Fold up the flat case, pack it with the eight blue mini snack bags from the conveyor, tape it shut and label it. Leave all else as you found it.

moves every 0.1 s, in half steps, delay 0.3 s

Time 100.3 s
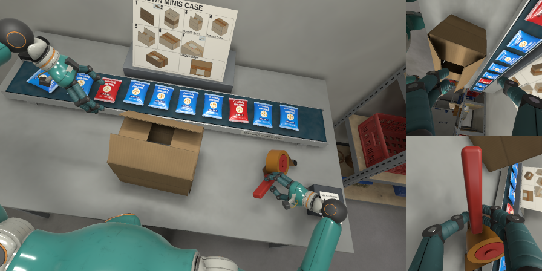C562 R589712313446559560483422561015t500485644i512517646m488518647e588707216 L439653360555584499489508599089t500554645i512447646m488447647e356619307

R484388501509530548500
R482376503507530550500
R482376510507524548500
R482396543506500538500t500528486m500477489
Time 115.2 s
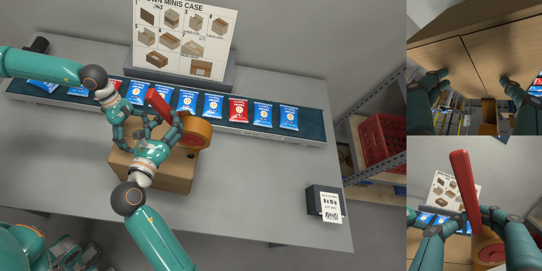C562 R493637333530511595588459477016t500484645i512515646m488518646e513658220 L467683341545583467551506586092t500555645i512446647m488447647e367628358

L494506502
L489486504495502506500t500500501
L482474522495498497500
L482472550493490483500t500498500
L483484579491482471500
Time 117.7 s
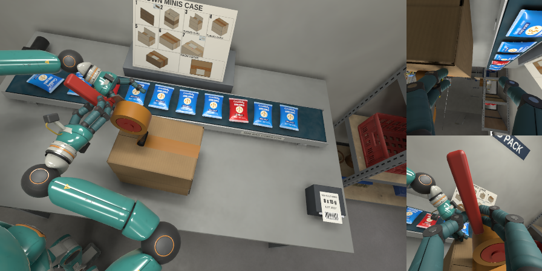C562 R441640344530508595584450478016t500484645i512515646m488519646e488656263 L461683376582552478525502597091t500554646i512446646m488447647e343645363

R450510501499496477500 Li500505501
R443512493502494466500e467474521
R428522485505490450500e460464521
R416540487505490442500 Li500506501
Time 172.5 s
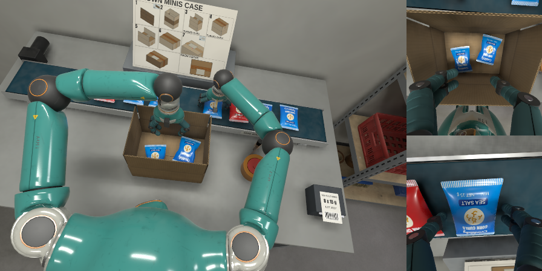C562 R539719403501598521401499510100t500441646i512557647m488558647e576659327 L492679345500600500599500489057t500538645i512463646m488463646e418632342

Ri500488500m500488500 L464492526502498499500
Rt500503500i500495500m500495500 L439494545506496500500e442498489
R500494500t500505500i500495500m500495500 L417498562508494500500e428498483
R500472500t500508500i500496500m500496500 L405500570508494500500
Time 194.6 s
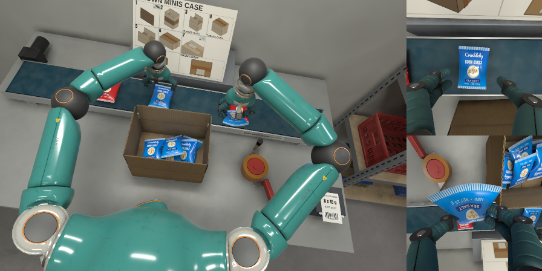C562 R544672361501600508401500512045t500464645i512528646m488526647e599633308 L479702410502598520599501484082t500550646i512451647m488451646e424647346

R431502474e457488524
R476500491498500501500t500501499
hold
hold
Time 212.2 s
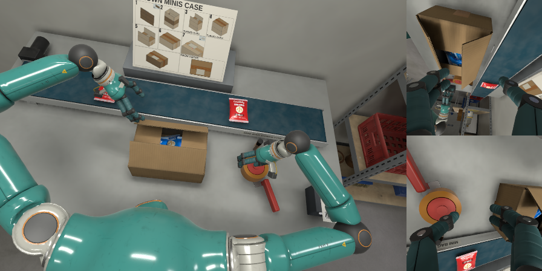C562 R571705327471595507405472488055t500463646i512536647m488535647e625670260 L465677368555584494497509600089t500554646i512447647m488448647e376634324

R550512474502490480500e500510466
R547512475499492484500e500508473
R541510477500494485500
R535506478500494487500
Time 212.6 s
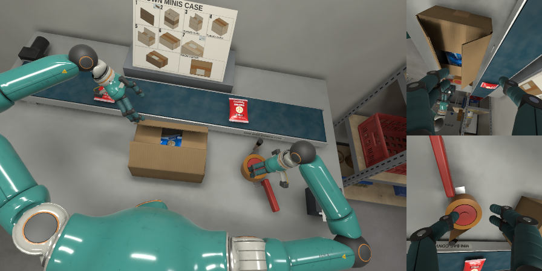C562 R584709321485599508403487478055t500463646i512536647m488535647e625673252 L465677368555584494497509600089t500554646i512447647m488448647e376634324

R528502483499496490500
R519504488498498492500
R512502492498498494500
hold
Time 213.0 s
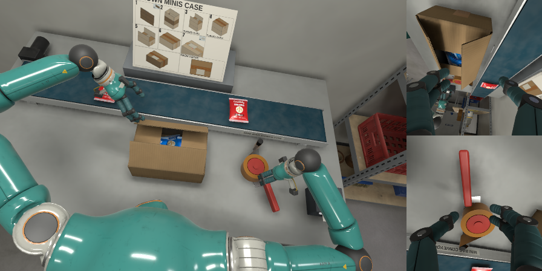C562 R592711316495600507404497473055t500463646i512536647m488535647e625674246 L465677368554584494497509600089t500554646i512447647m488448647e376634324

R502500499
hold
hold
hold
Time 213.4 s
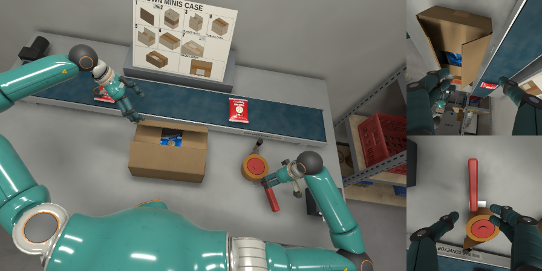C562 R595711315498600506404500472055t500463646i512536647m488535647e625674245 L465677368554584494497509600089t500554646i512447647m488448647e376634324

R500524500502502499500e500496492
R500550500502504499500e500494481
R501566497500504500500e498504482
R501572497499504498500
R500566500
R500548500502502499500
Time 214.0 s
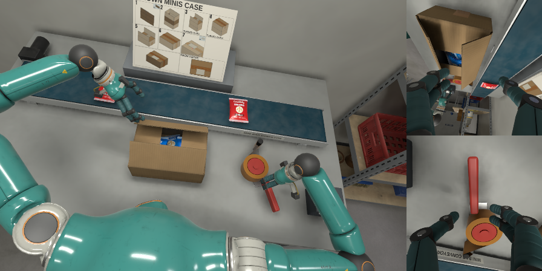C562 R595718315498600507404500474055t500463646i512536647m488535647e625674243 L465677368554584494497509600089t500554646i512447647m488448647e376634324

R500526500
hold
hold
hold
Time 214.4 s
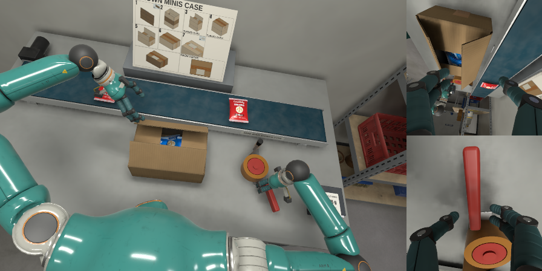C562 R595731315499600507403501475055t500463646i512536647m488535647e624677241 L465677368554584494497509600089t500554646i512447647m488448647e376634324

R501500489t500509500i500491500m500491500
R503500482t500512500i500488500m500488500
R502500487t500512500i500488500m500488500
Rt500513500i500487500m500487500
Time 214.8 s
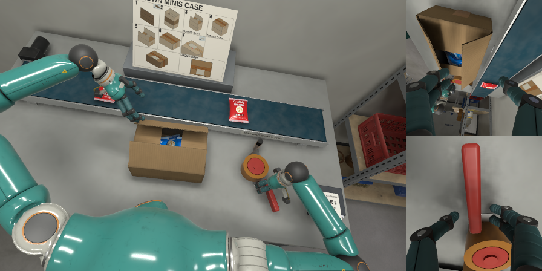C562 R595731314499600507403501476052t500465646i512535647m488534647e624677240 L465677368554584494497509600089t500554646i512447647m488448647e376634324

Rt500513500i500487500m500487500
Rt500504499i500497499m500497499
Rt500513494i500490496m500490496
R500500500499502503500t500523488i500483492m500482492
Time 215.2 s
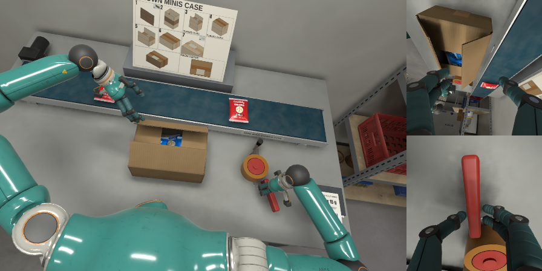C562 R595731312499600507403501476021t500481646i512519647m488519647e624678238 L465677368554584494497509600089t500554646i512447647m488448647e376634324

R498492501499512509500t500530484i500477490m500476490
R497484499497524516500t500529484i500477490m500476489
R497480497496534520500i500477490m500475489
R497480497495538525500t500527485
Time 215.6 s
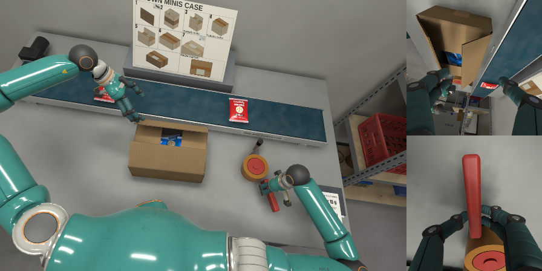C562 R595731312496600507402498479016t500484644i512517646m488517646e623678238 L465677368554584494497509600089t500554646i512447647m488448647e376634324

R497478497496540526500i500476489m500474487
R497476497493540525500
R494476495493540525500
R494478495496540526500
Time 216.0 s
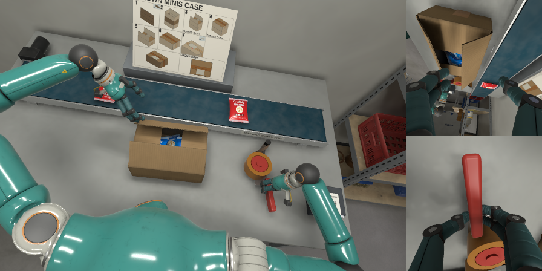C562 R594727312483598506402483502015t500485644i512517646m488518647e623680237 L465677368554584494497509600089t500554646i512447647m488448647e376634324

R496478495498540528500
R494478495498540528500
R492480496503538530500
R492480496509536535500
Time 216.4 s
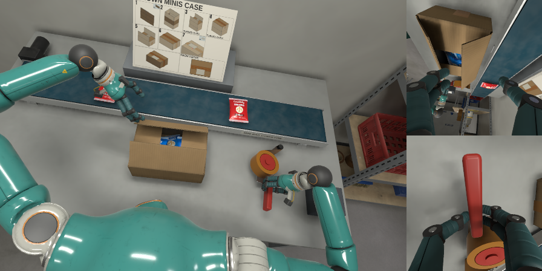C562 R593722311465593511414463535015t500485644i512517646m488518647e620685232 L465677368554584494497509600089t500554646i512447647m488448647e376634324

R492480496513536536500
R492478496515536535500e456556453
R492478494515536535500
R490480495515536535500
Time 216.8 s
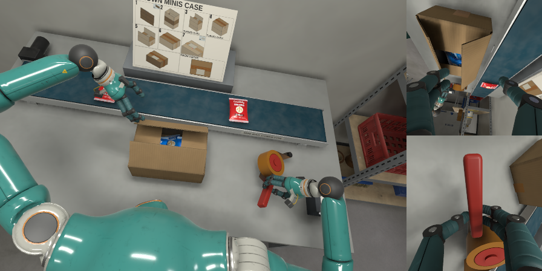C562 R590717310448581528439442554015t500485644i512517646m488518647e615694223 L465677368554584494497509600089t500554646i512447647m488448647e376634324

R489480497515536535500t500526486m500473487
R489478497515536535500
R488462495513536540500
R488442495509534543500
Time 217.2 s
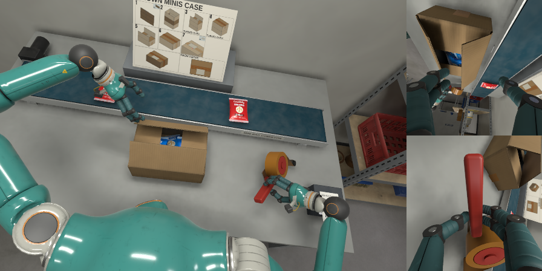C562 R588713310441564548468426559015t500485644i512517646m488518647e606702216 L465677368554584494497509600089t500554646i512447647m488448647e376634324

R484410497506532546500
R483384499503530549500
R484372501501528550500i500475489m500476488
R488376510500524548500
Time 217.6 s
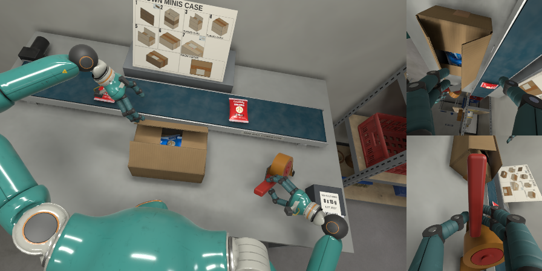C562 R585699310440538571513418556015t500484644i512518646m488516646e594711207 L465677368554584494497509600089t500554646i512447647m488448647e376634324

R505406551503506535500
R526440595504488520500
R538464622505478509500
R542474627506474505500
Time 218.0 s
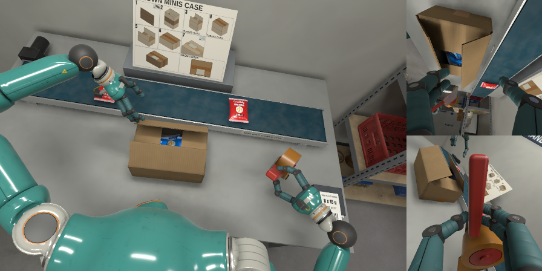C562 R584674314442519579548429552015t500484644i512518646m488516646e600706210 L465677368555584494497509600089t500554646i512447647m488448647e376634324

R541476623507474502500
R536476614506478500500
R529482592506482498500
R519488561504488499500
